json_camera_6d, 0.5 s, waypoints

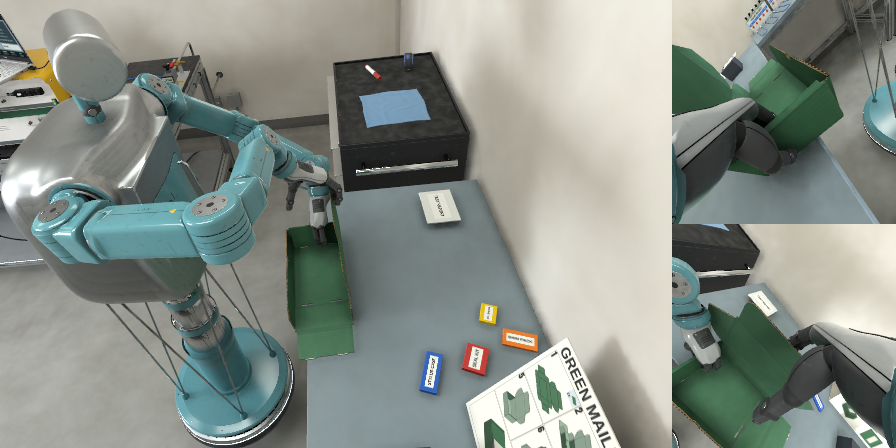R -57 -54 1060, 2 72 70, 97 -18 15, 96, tips 15 -12 123, 21 106 124, 4 106 125. L -49 41 1336, 9 70 71, -9 -70 71, 15, tips 15 -36 121, 21 -65 124, 4 -66 124. Base. Camera 988, -9 -71 -70
{"right": {"position": [-0.057, -0.054, 1.060], "rotation": [-0.237, -0.673, 0.701, 0.971, -0.183, 0.153], "gripper": 0.096, "thumb": [0.015, -0.012, 0.123], "index": [0.021, 0.106, 0.124], "middle": [0.004, 0.106, 0.125]}, "left": {"position": [-0.049, 0.041, 1.336], "rotation": [-0.992, 0.127, 0.005, -0.086, -0.700, 0.709], "gripper": 0.015, "thumb": [0.015, -0.036, 0.121], "index": [0.021, -0.065, 0.124], "middle": [0.004, -0.066, 0.124]}, "base": [0.000, 0.000, 0.000]}

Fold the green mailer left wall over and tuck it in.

{"right": {"position": [-0.057, -0.054, 1.060], "rotation": [-0.237, -0.673, 0.701, 0.971, -0.183, 0.153], "gripper": 0.096, "thumb": [0.015, -0.013, 0.123], "index": [0.021, 0.106, 0.124], "middle": [0.004, 0.106, 0.125]}, "left": {"position": [-0.050, 0.038, 1.339], "rotation": [-0.992, 0.126, 0.005, -0.086, -0.700, 0.709], "gripper": 0.000, "thumb": [0.018, -0.062, 0.111], "index": [0.021, -0.043, 0.116], "middle": [0.004, -0.054, 0.120]}, "base": [0.000, 0.000, 0.000]}
